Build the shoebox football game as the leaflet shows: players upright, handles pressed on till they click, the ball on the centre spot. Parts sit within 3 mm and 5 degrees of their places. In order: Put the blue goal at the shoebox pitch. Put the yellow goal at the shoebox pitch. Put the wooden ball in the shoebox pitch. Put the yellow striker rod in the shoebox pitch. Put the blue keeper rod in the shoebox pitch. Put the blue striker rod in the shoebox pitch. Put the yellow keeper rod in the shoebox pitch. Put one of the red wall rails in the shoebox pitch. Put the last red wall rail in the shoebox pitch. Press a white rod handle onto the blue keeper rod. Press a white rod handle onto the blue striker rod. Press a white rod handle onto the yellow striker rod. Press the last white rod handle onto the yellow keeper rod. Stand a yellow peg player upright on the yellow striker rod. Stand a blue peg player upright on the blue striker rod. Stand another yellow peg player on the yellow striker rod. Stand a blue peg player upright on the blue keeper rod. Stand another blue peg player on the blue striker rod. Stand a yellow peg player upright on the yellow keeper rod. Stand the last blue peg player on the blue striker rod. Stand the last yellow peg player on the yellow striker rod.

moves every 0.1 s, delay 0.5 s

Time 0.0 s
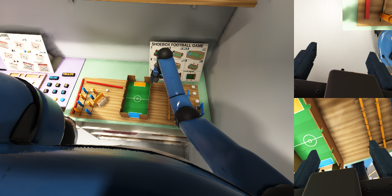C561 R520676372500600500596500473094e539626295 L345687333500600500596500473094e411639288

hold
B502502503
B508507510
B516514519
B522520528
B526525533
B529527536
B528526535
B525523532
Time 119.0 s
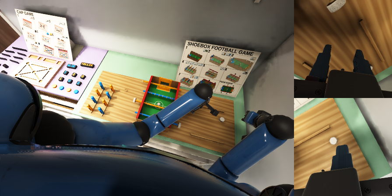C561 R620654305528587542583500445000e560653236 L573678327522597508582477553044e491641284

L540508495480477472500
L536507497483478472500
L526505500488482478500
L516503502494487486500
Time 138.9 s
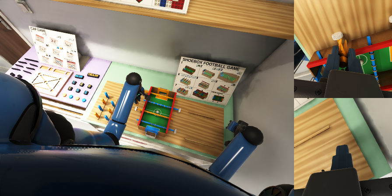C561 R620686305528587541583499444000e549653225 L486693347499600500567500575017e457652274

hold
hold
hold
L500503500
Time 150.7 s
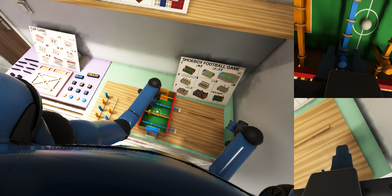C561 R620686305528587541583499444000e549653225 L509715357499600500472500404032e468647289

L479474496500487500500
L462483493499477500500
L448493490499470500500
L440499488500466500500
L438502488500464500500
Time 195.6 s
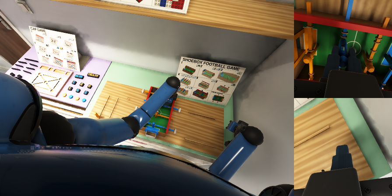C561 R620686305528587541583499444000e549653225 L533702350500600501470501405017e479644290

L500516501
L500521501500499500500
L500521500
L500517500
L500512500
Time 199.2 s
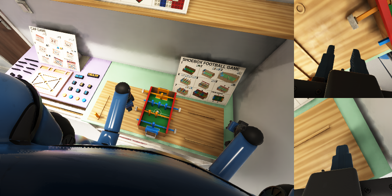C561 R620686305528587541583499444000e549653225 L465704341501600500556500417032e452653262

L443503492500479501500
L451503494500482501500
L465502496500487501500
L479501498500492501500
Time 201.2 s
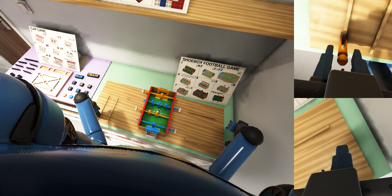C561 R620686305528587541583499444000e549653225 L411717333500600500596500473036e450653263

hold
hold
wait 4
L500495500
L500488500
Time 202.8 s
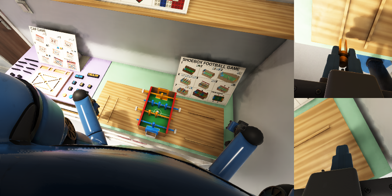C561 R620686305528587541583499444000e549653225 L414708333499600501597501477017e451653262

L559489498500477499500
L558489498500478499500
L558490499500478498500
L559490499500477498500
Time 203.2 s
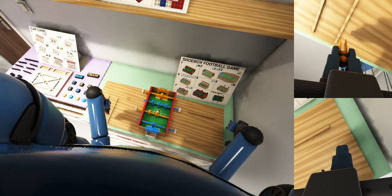C561 R620686305528587541583499444000e549653225 L436701333499600500600501506017e452653256

L559490499500477499500
L559491499500478499500
L560493499499478499500
L560495498499477499500
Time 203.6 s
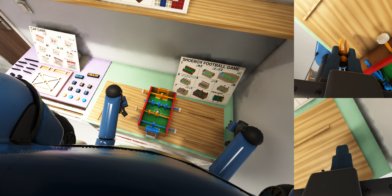C561 R620686305528587541583499444000e549653225 L462696332499600500592501539017e451653254

L560497499500477499500
L560499499500477499500
L556504498500478499500
L550512499500481499500
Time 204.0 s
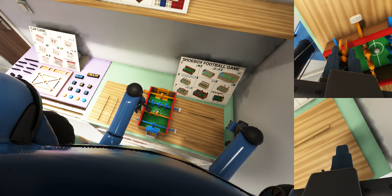C561 R620686305528587541583499444000e549653225 L487692332499600500574500568017e452653262

L537517499500486499500
L521518499500492499500
L509514500501496499500
L503506500
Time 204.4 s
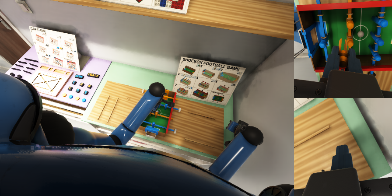C561 R620686305528587541583499444000e549653225 L513691331499600500546501589017e461652272

hold
L500500500
hold
L500502500
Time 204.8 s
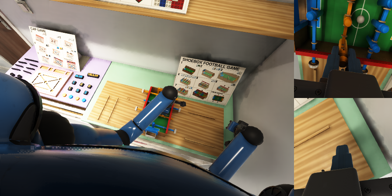C561 R620686305528587541583499444000e549653225 L527698331499600500530501595017e469650277

L501505501499501500500
L501507500
L500508500
L500506500
L500503500
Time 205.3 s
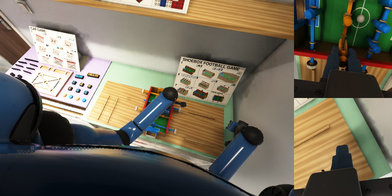C561 R620686305528587541583499444000e549653225 L527699331500600500529500596017e469650277

hold
hold
hold
L500504500
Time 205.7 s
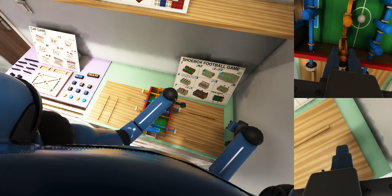C561 R620686305528587541583499444000e549653225 L527702331500600499530501595017e469650277

L500509500
L500516500
L501521500
L501521500
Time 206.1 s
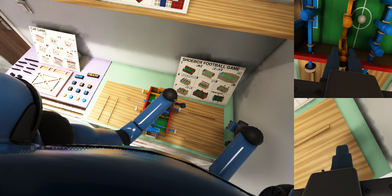C561 R620686305528587541583499444000e549653225 L527703331500600500530500595017e469650277

L501517500
L500511500501499499500
L500506500
L499503500500500500500
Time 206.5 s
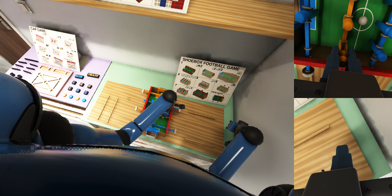C561 R620686305528587541583499444000e549653225 L528708331500600499530501595017e469650277

hold
hold
hold
L500499500500500500515
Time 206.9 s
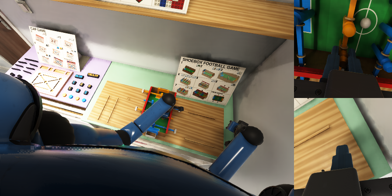C561 R620686305528587541583499444000e549653225 L528715331500600500529500596017e469650277

hold
hold
hold
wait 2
L500496500
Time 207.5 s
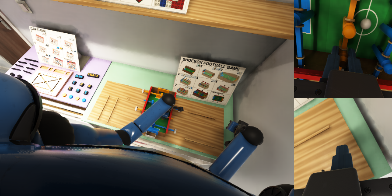C561 R620686305528587541583499444000e549653225 L528715331500600500529500596017e469650277

L500489500
L496481500500501500500
L488474500500502500500
L475474501500505500500
L459481503500508500500
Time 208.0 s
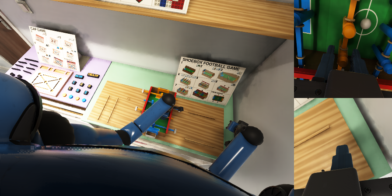C561 R620686305528587541583499444000e549653225 L528715331500600500529500596032e469650277

L447488504500510501500
L443492504500511501500
L442493504500511501500
L441493504500511501500
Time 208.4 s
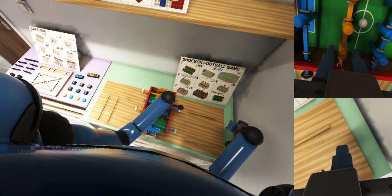C561 R620686305528587541583499444000e549653225 L525707331500600500531500595032e467651276

L441493504500511501500
L441493504500511501500
L441493504500511501500
L442493504500512501500
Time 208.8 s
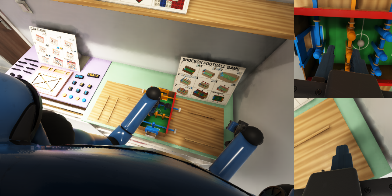C561 R620686305528587541583499444000e549653225 L505701333501600500544500590032e457653269

L441493505500512501500
L441493505500511501500
L441494504500511501500
L441494504500511501500
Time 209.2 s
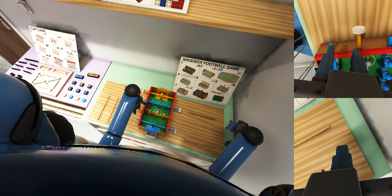C561 R620686305528587541583499444000e549653225 L479698334501600500558499581032e451653260

L441493505501511503500
L440493506505512505500
L439493507510512507500
L438492508516511511500
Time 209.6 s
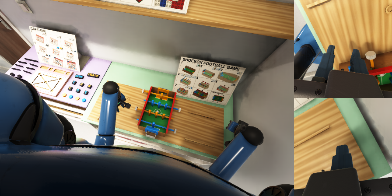C561 R620686305528587541583499444000e549653225 L453694336501600500571499570032e451653258

L439491509520511513500
L441491510522511512500
L449492509520509510500
L463494506515506508500
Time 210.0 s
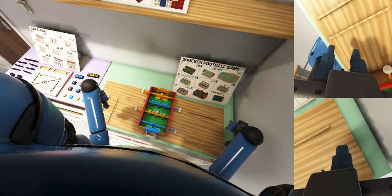C561 R620686305528587541583499444000e549653225 L427691338499600504582499557032e451653262

L478496503509503505500
L491498502
hold
L500500500500500501500
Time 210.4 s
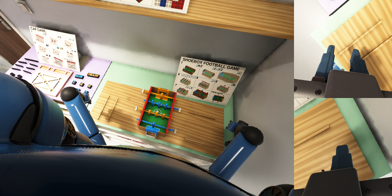C561 R620686305528587541583499444000e549653225 L401688342487594532591499542032e452653259

hold
R500500500500500500540
R500499500500500500540
R500499500500500500540
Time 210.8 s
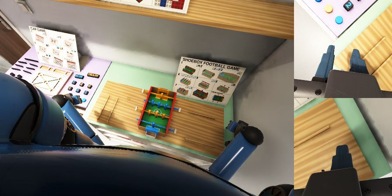C561 R620686305528587541583499444000e549653225 L390686344482587547593500536032e453653259

R500500500500500500540
R500500500500500500531
hold
hold
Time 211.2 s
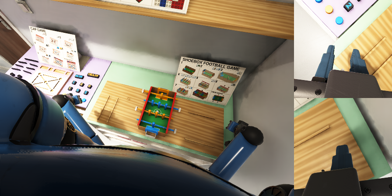C561 R620686305528587541583499444000e549653225 L390686344482587547593500536032e453653259

hold
hold
hold
hold
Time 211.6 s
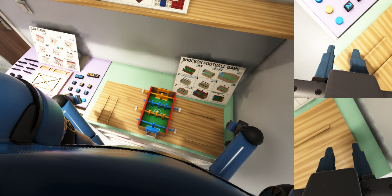C561 R620686305528587541583499444042e549653225 L390686344482587547593500536032e453653258

hold
hold
hold
hold
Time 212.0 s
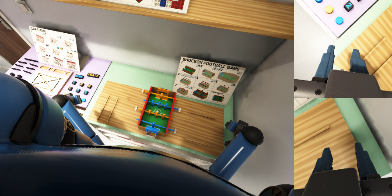C561 R620686305528587541583499444044e549653225 L390686344482587547593500536032e453653259

hold
hold
hold
hold
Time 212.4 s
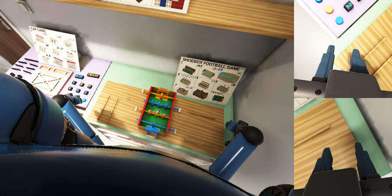C561 R620686305528587541583499444044e549653225 L390686344482587547593500536032e453653259

done
